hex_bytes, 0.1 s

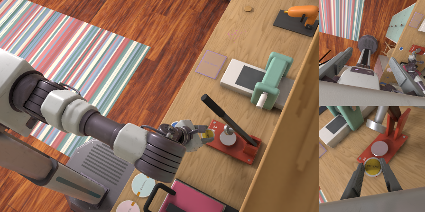R 40 1078 377, 66 70 27, 38 0 -92, 41. L -428 591 715, 0 100 0, 88 0 -48, 104. Camera 1158, -13 90 42, 99 14 0

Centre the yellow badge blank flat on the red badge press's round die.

80E84A8287BF805837A58800800800800800800000
